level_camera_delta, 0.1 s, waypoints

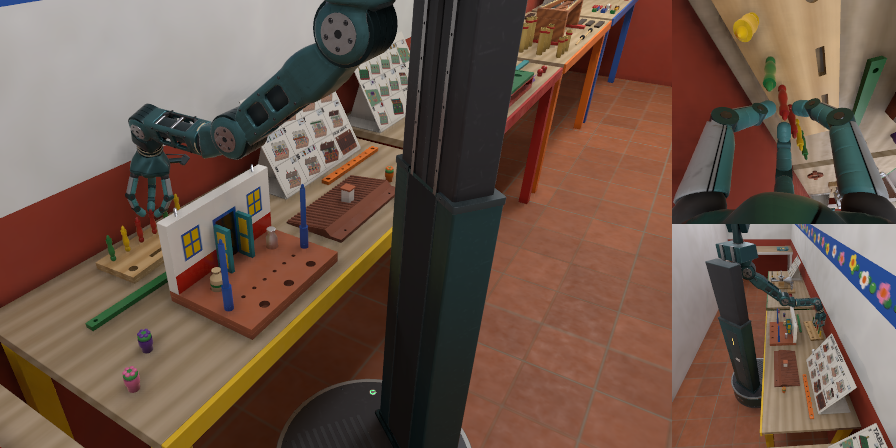R -458 687 1177, -12 97 -19, 23 -16 -96, 23, tips 0 -20 152, 17 10 153, -17 10 153. Base. Camera 774, 0 53 85, 100 0 0

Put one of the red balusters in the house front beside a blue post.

R500511500500500500501t500500500i500501500m500501500 B500500500
